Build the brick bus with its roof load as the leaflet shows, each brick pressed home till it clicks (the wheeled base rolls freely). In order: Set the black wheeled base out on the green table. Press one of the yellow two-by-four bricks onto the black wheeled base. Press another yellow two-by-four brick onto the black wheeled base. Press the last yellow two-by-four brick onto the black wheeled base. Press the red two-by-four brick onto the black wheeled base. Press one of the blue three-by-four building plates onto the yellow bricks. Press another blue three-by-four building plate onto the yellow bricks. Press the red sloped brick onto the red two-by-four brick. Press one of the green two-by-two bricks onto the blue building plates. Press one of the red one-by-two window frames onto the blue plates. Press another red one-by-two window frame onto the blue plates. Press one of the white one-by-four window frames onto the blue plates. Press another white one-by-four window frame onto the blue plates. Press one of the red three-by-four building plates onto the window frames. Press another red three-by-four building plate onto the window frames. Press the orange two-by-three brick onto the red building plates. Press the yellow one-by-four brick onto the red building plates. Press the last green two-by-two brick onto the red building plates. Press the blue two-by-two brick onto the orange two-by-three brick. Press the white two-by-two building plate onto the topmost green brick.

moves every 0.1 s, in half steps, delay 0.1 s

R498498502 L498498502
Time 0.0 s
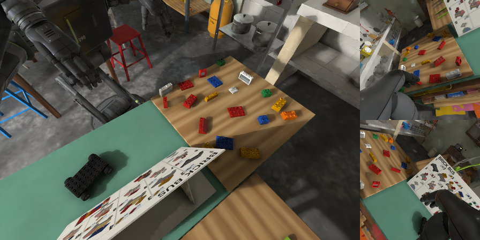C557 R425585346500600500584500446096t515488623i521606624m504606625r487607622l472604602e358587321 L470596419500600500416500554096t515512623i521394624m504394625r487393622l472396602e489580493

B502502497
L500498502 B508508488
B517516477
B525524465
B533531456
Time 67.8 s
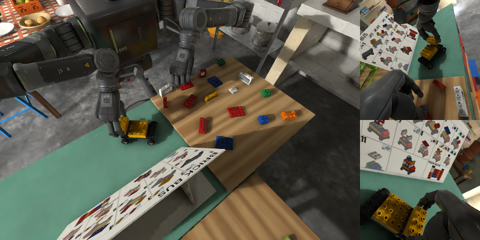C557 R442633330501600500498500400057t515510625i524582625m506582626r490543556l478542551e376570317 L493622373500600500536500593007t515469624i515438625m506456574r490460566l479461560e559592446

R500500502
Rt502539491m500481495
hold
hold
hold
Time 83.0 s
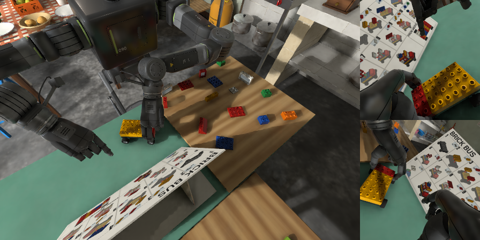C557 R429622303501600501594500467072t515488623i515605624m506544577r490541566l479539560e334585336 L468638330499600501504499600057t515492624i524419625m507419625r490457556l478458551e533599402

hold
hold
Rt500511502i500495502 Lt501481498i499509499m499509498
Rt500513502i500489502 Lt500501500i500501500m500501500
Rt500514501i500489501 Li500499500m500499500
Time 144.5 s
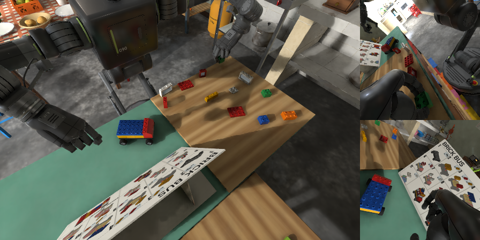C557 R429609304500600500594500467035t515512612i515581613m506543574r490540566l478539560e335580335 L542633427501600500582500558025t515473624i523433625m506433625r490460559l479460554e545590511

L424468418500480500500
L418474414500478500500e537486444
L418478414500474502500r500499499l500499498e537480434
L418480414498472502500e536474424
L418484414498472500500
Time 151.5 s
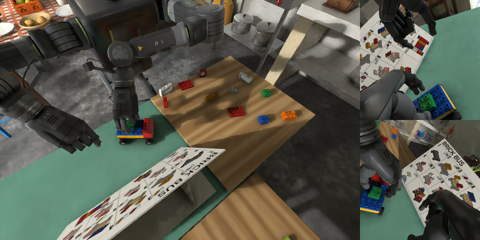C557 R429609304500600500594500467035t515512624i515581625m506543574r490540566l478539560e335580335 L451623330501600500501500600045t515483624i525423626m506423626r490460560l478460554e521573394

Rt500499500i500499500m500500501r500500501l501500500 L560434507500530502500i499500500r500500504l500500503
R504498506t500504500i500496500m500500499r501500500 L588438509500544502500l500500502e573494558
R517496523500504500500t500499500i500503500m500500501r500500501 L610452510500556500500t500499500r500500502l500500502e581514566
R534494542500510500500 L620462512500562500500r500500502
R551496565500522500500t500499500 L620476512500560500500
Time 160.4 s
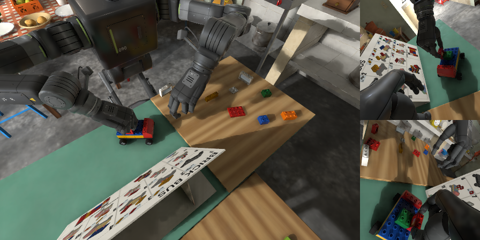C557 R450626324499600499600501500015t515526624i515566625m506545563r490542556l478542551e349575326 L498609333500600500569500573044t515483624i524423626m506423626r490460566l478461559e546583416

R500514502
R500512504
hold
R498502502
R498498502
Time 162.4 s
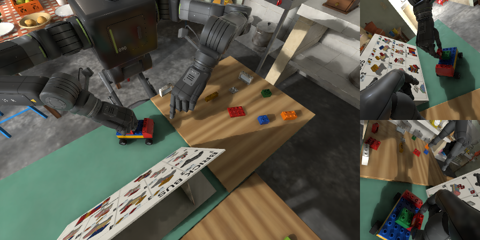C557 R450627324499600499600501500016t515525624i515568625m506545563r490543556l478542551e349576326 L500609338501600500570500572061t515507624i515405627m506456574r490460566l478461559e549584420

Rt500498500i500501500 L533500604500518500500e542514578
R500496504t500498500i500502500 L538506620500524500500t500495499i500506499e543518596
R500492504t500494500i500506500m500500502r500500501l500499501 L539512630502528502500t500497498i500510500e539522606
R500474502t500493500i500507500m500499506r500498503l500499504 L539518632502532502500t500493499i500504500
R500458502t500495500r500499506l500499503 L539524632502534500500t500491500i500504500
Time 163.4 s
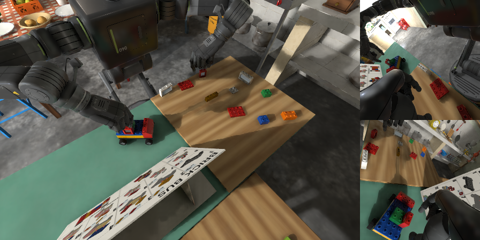C557 R446616320499600499600501501028t514517624i515576625m506544573r490540563l479539558e347574328 L518620396501600499594500534030t515484624i516423625m506456574r490460566l478461559e561595469

R427506432502492498500m500500501r500500502l500500501e459530524 L520546569502514502500m500500501r500500501
R431516434r500500502 L514540547502508500500t500501500m500499500
R443520445500494500500 L508532530
R460520462 L505518516
R473516475
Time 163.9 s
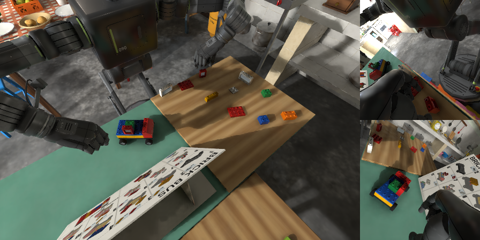C557 R429620304501600500600499506028t514517624i515576625m506544574r490540566l478539560e337582334 L522631410500600500597500525033t515486624i515421626m506456574r490460566l478461559e557596487

R487510487
L500498500
hold
hold
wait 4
L500516500498500502500
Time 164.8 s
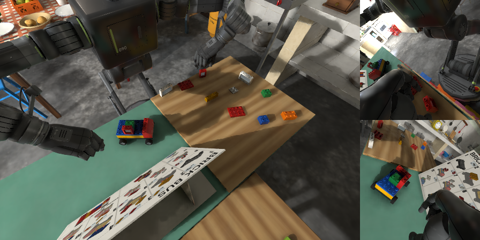C557 R427621302500600500600500506028t514517624i515576625m506544574r490540566l478539560e336582334 L522631410500600500597499525033t515486624i515421626m506456574r490460566l478461559e557596487

L500532498
L500536500
L500530500
L500518502
hold
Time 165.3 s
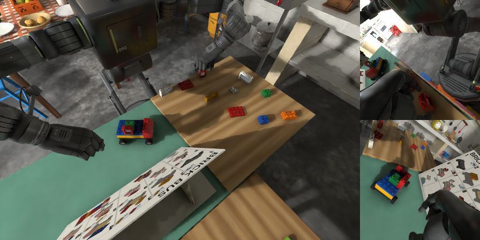C557 R427621302500600500600500506028t514517624i515576625m506544574r490540566l478539560e336582334 L522638410500600500597501525033t515486624i515421626m506456574r490460566l478461559e557598488

hold
L498498500
hold
Lt500494500i500506500
L500500502t500488500i500511500
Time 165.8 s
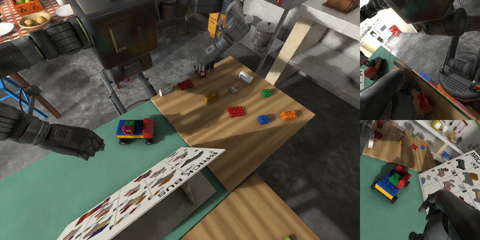C557 R427621302500600500600500506028t514517624i515576625m506544574r490540566l478539560e336582334 L522638410500600500597501525033t515486624i515421626m506456574r490460566l478461559e557598488

Lt500488500i500512500
Lt500489500i500513500
Lt500490500i500506500
Lt500498499i500505498r500500499
Lt501490497i502513496m500500498r500500497l501500498
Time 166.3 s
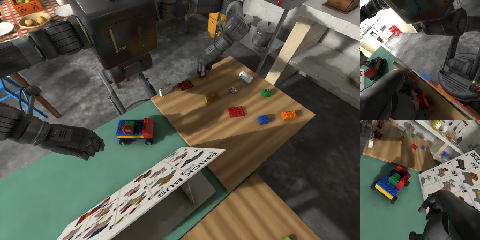C557 R427621302500600500600500506028t514517624i515576625m506544574r490540566l478539560e336582334 L522638410500600500597501525016t515475625i515432627m506456574r490460566l478461559e557598488

Lt502483494i503521493m500500497
L500496500t502479493i503520493r500500497l501500497
L500488500t502478493i503521493m500500497r500500497
L498474500t502478494m500500497r500500497l501500498
L492464496m500500497r500500497l500500498
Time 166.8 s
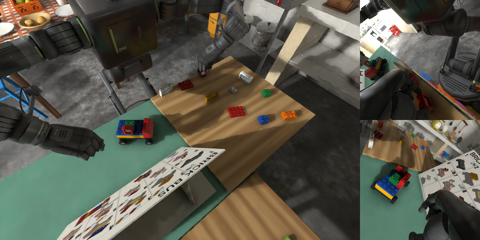C557 R427621302500600500600500506028t514517624i515576625m506544574r490540566l478539560e336582334 L522636410499600500597501525015t515475624i515434625m506456570r490460562l479460556e557598488

L479458479m500500497r500500497l500500498e510492464
L462458462502502500500e517494441
L441462441502506500500m500500497r500499497l500499498
R500500500 L428468428500506500500
L420472420498508500500m500500497l500499498
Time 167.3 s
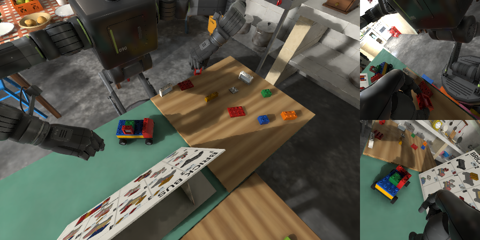C557 R427621302500600500600500506028t514517624i515576625m506544574r490540566l478539560e336583334 L511627398500600500598500522015t515475624i515434625m507456566r490459558l479460553e560597470

L418478420498508500500
L416482420500510500500m500499498r499499499l500499499e489492371
L416486420500510500500e479488373
L418488418498510500500e468490378
L418490418498510500500m500500499r500498499e458492382
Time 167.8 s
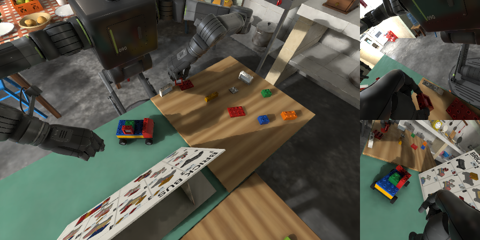C557 R427622302500600500600500506028t514517624i515576625m506544574r490540566l478539560e336583334 L489623376500600501599500514015t515475624i515434625m507455563r490458557l478458551e556596436

L416490418498510502500e450490387
L416494420498510502500e441490393
L418496420498510500500
L418496420498508500500
L420498422498508500500
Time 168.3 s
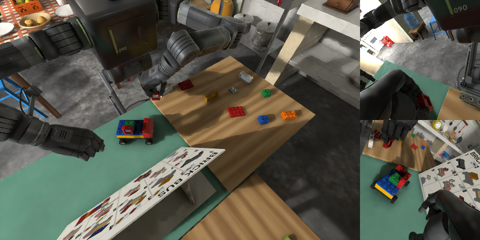C557 R427622302500600500600500506028t514517624i515576625m506544574r490540566l478539560e336583334 L469621357500600501600500505015t515475624i515434625m507455563r490457556l478458551e544593413

L426502428498506502500
L437504437498504502500e431490440
L451506447498502500500
L464506462
L473508477e469492480
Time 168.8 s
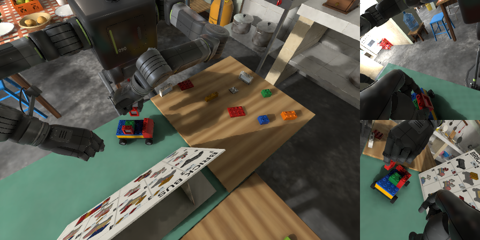C557 R427622302500600500600500506028t514517624i515576625m506544574r490540566l478539560e336583334 L451623339500600501600500501015t515475624i515434625m507455563r490457556l478458551e523591394

L487504489e484490491
hold
hold
L502498502
hold
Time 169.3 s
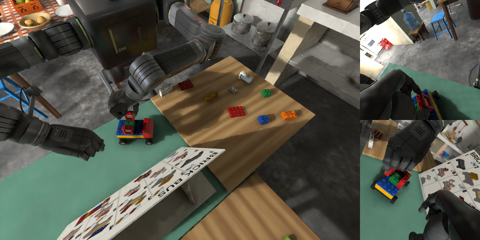C557 R427622302500600500600500506028t514517624i515576625m506544574r490540566l478539560e336582334 L449623337500600501600500501015t515475624i515434625m507455563r490457556l478458551e521590393

L500500500498502500500
L500502496e494492496
L500504496e494486496
L500502498e496484498
L500504502498500500500e500488500
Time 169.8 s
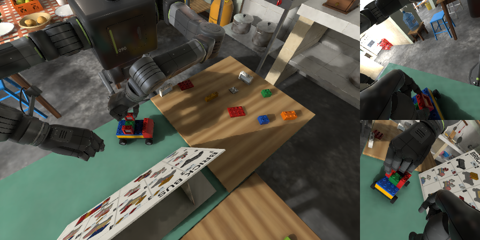C557 R427622302500600500600500506028t514517624i515576625m506544574r490540566l478539560e336582334 L449625336500600500600500500015t515475624i515434625m507455563r490457556l478458551e521588392

L502504502e500490500
L502504502e498488498
L500502502500500500500e498488500
L500504502e498492500
L502506502
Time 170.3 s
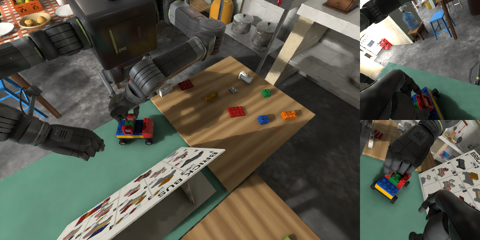C557 R427622302500600500600500506028t514517624i515576625m506544574r490540566l478539560e336582334 L449626336501600499600499500015t515475624i515434625m507455563r490457556l478458551e521586393

L502510502t501478493
L502514502500500498500
L500514502
hold
L502508502
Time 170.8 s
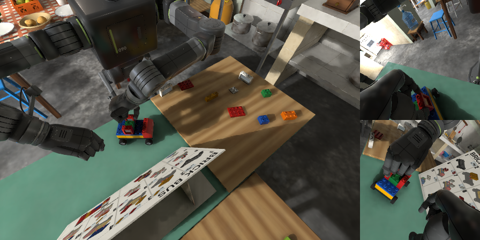C557 R427622302500600500600500506028t514517624i515576625m506544574r490540566l478539560e336582334 L449627336501600499600499500015t515475624i515434625m507455563r490457556l478458551e521586393

L502502502500500500500
L502500502t501479494
hold
hold
hold
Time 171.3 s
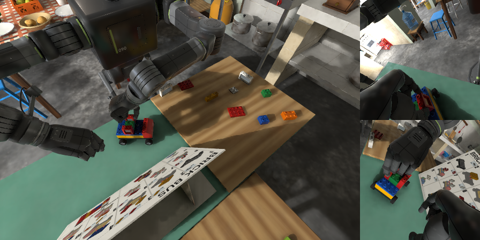C557 R427622302500600500600500506028t514517624i515576625m506544574r490540566l478539560e336582334 L449627336501600499600499500015t515475624i515434625m507455563r490457556l478458551e521586393

Rt500498500i500503500 L502500502t500484496i503516495
Rt500492500i500508500 L502498502t500495499i501506499
Rt500487500i500514500 Lt500501500i500499500
Rt500483500i500517500 Lt500501500
Rt501487500 Lt500501500i500498500
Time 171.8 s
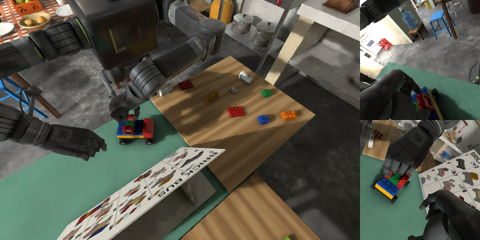C557 R427622302500600500600500506047t514505625i515590626m506544574r490540566l478539560e336582334 L450627336501600499600499500018t515477624i515432625m507455563r490457556l478458551e521586393

L500494504t500502500i500498500
L500474504t500505500i500493500m500501502r500501501l500501501e496476500
L502454504t500507500i500492500m500501506r500500503l500502504e496466500
L508446502500498500500t500504500m500502507r500502506l500501503e498468502
L520454501500492500500t500502500m500501507r500501503l501501505e508476508
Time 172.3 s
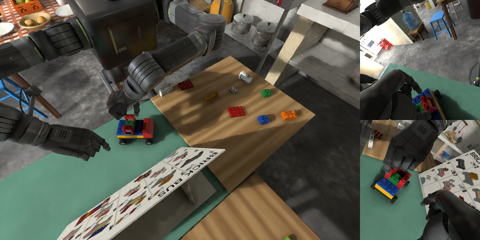C557 R427622302500600500600500506057t515497624i515596625m506544574r490540566l478539560e336583334 L450620336501600499600499500027t515483624i515424625m507456568r490458559l478460554e521581393

L548464499500480500500m500500506r500503504l501501504e529478524
R504496506 L576476500500466502500r500502504l501501504e552484539
R515492523500498500500 L608490498500448502500e573488560
R528488546500496500500 L624498496500434502500l500500502e578488572
R542484570498490500500 L628508497500430500500m500500501r500499502e570490574
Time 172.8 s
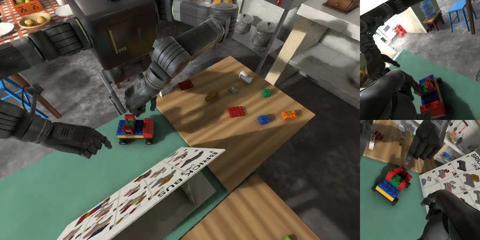C557 R430621306500600500600500508057t515497624i515596625m506544574r490540566l478539560e337582334 L471615334500600500593500536028t515483624i515423625m507456573r490461565l479461559e536576406

R553484589500484500500 L620516496500434500500e558494569
R565486602500478500500 L600518497500448500500e541496554
R570492610500472500500 L582520498500462500500e530500542
R572496614500470500500e564460467 L558520499500478500500e519506527
R572500616502468500500e574458466 L540518500500490500500e511510515
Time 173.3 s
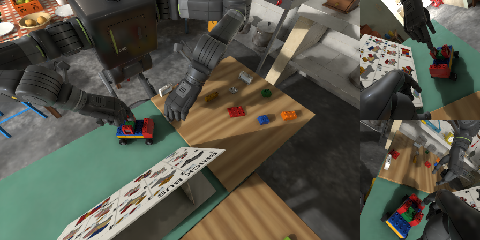C557 R447618332500600499596500528057t515497624i515596625m506544574r490540566l478539560e348575327 L496620333499600500570500571028t515483624i515423625m507457574r490460566l478461560e547576419

R572504616502468500500e588460465 L520512501
R572508616500468500500e602462467
R572512616500468498500e614466472
R570518614500468498500e619470478
R568522608502472498500e625478486 L500494502
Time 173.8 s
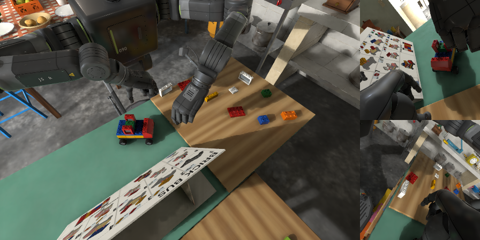C557 R466621361499600499584501554057t515497624i515596625m506544574r490540566l478539560e375564319 L499622333500600500569500572028t515483624i515423625m507457574r490460566l478461560e548577420

R563528599502478498500e620480496
R554532583500484498500e608492502
R541532564500488498500e586494506
R528530546e560500505
R519524529
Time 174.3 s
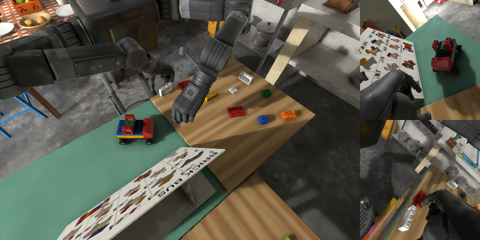C557 R478630380499600500576501566057t515497624i515596625m506544574r490540566l478539560e400561320 L499622333500600500569500572028t515483624i515423625m507457574r490460566l478461560e547577420

R509512516
hold
hold
R498498500
hold
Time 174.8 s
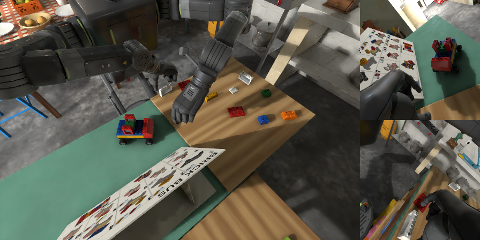C557 R480631382500600500576500565057t515497624i515596625m506544574r490540566l478539560e403561320 L499622333500600500569500572028t515483624i515423625m507457574r490460566l478461560e547577420

hold
hold
R498500500
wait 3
R498510502
R498522502
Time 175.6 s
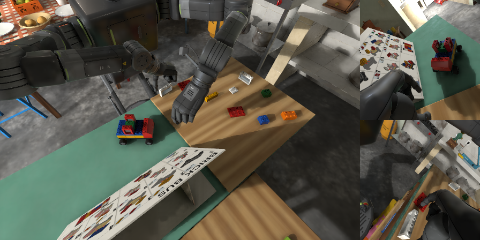C557 R480632382500600500576500565057t515497624i515596625m506544574r490540566l478539560e403562320 L499622333500600500569500572028t515483624i515423625m507457574r490460566l478461560e547577420

R498532504
R498534502
R498532502
R498524502
R500510502
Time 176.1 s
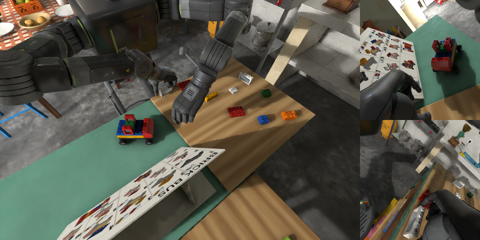C557 R479639382500600500576500565057t515497624i515596625m506544574r490540566l478539560e405565319 L499622333500600500569500572028t515483624i515423625m507457574r490460566l478461560e547577420

R500502502
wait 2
Rt500505500i501495500
R500500502t500511500i501489500
Rt500512500i500489500
Rt500511500i500489500
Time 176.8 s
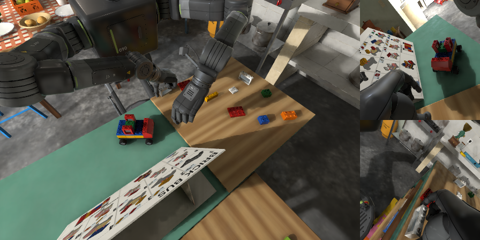C557 R479641382500600500576500565047t515504625i515588626m506544574r490540566l478539560e406566319 L499622333500600500569500572028t515483624i515423625m507457574r490460566l478461560e547577420

Rt500506500i500495500
Rt500506500i500492500m500500499r500500499
Rt501518498i502482498m500500497r500500497l501500497
R498496502t502528496i503471495 Lt500495500i500505500
R498492502t502529496m500500497r500500497
R498482500500498500500t502530495i502470494m500500497r500500497l501500497e494490502 Li500505500e500504498
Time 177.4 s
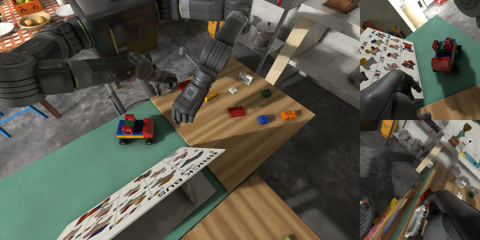C557 R479641382500600500576500565038t515510624i516583626m506544572r490540563l479539557e406566319 L499622333500600500569500572025t515481624i515426625m507457574r490460566l478461560e547577420

R498466498m500500497 Lt500496500i500505500
R489450485500496500500m500500497r500500497 Li500505500
R476438469500488500500m500500497r500501497l500500498 Lt500497500i500505500
R461434448500476500500 Lt500496500i500506500
R449434433500468502500m500500497r500501497l500501498 Lt500496500i500505500
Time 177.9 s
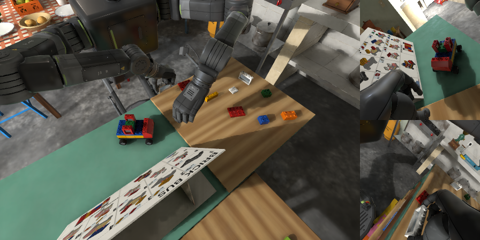C557 R477632379500600500573500569038t515510625i515582625m506544567r490540560l479539554e399564318 L499622333500600500569500572017t515476624i515432626m507457574r490460566l478461560e548577420

R440440423500462502500e422532490 Lt500496500i500506500
R436444419500456500500e432524496 Lt500496500i501506500
R432452414500454500500m500501498r500501499l500501499e440524499 L488496501500494502500t500496500i501506500
R433460410500452502500e456524500 L466492498504486504500t500496500i501505500
R431472406500452504500e466520500 L442486495509470513500t500496500i500503500
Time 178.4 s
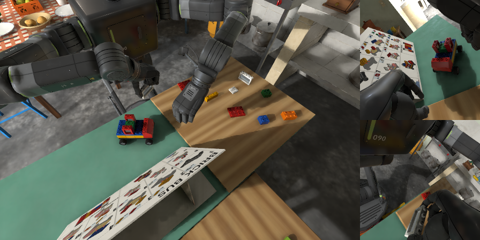C557 R460616357501600500542500591038t516510625i515582625m506544564r490542557l479541552e377573317 L497622333498600500567501574006t515470624i516442626m507457574r490460566l478461560e547576419

R429482406500454502500t501530494r499501499l500501499e474512503 L422482492515450523500t500496500
R432502412500460502500e478518501 L414492496517436529500t500496500
R444518425498466502500e482516501 L414490494512430533500t500496500
R455536444498474504500 L420500498510434533500t500496499i501505498m500500499r500500499l501500499
R470548460498480504500 L426504498504444530500t499499500i500500499m499500500r500501500l501500500
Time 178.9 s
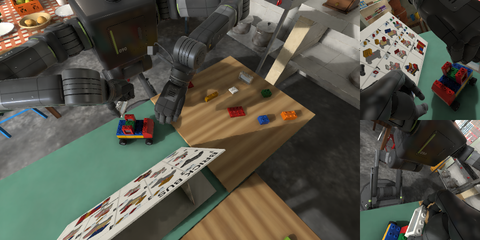C557 R444615335501600501507499600038t515511624i515583625m506545563r490543556l478542551e370578317 L476619331475597506524501597000t516464624i516444626m507457574r490460566l478461560e540565414

R481554475498486502500 L442518501503460522500t500499500i500499500r500500501
R491546487 L464528500501478512500r500500501e479490481
R496530498 L484534501500490506500t500499500e491502487
R500514502500500502500 L494534502
L500524504
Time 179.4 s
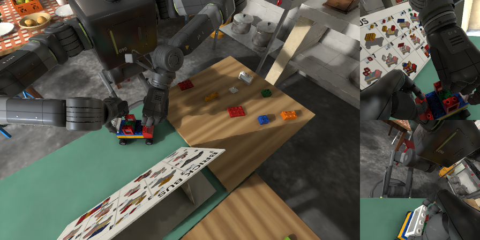C557 R440627330500600500499500600038t515511624i515583625m506545563r490543556l478542551e369582317 L464626330461592499499500600000t515463624i516444625m506456574r490460566l479461560e536562411

hold
L502504502
hold
Lt498501500
hold
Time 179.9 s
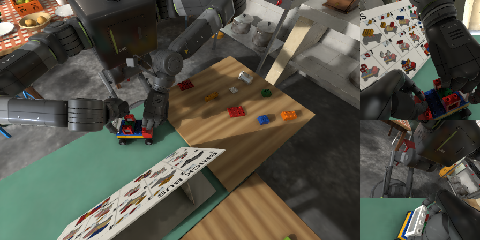C557 R440627330500600500499500600038t515511624i515583625m506545563r490543556l478542551e370582317 L464628330461592499499501600000t517462624i516444625m506456574r490460566l479461560e536563410

Lt497501500
R502496504
Lt496501501
Li499499501
Li500499500
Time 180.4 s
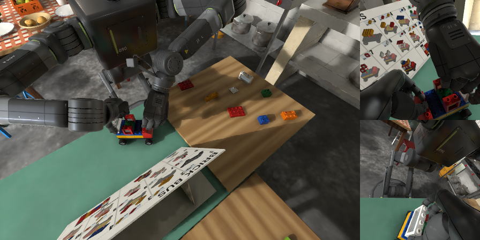C557 R440626330500600500499500600038t515511624i515583625m506545563r490543556l478542551e370582317 L464627330461592499499501600000t516463624i516444625m506456574r490460566l479461560e536563410

R502498502 Lt496501500
hold
Lt496501500
hold
Lt496501500
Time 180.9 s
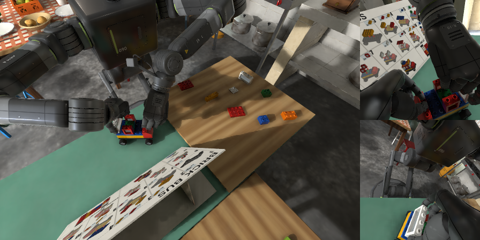C557 R440627330500600500499500600038t515511624i515583625m506545563r490543556l478542551e370582317 L464627330461592499499501600000t515462625i516444625m506456574r490460566l479461560e536563410

hold
hold
hold
hold
R500498500
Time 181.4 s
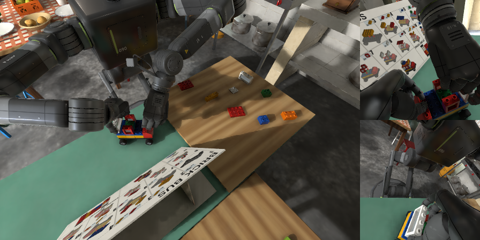C557 R440627330500600500499500600038t515511624i515583625m506545563r490543556l478542551e370582317 L464627330461592499499501600000t515462625i516444625m506456574r490460566l479461560e536563410

R500500500
R500504500
R500508502
R500510502
R500512502498498500500
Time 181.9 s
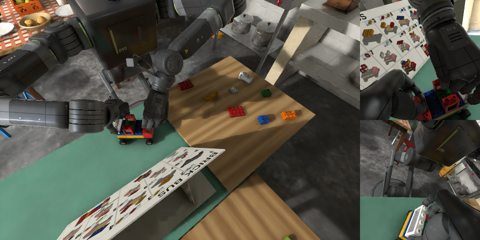C557 R440628330500600500499500600038t515511624i515583625m506545563r490543556l478542551e370583317 L464627330461592499499501600000t515462625i516444625m506456574r490460566l479461560e536563410

R500516502
R500520502
R500520502 Lt498502500
R500514502
R498506500
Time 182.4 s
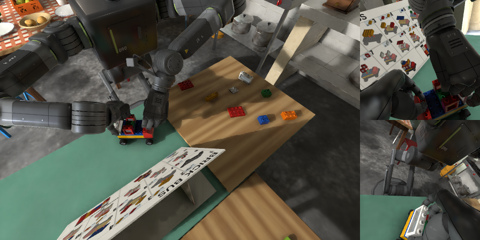C557 R440630330500600500498500600038t515510624i514582625m506545563r490543556l478542551e370584317 L464627330461592499499501600000t514462624i516444625m506456574r490460566l479461560e536563410

R498500500 Lt498503500
R500500500
hold
hold
Lt498502501
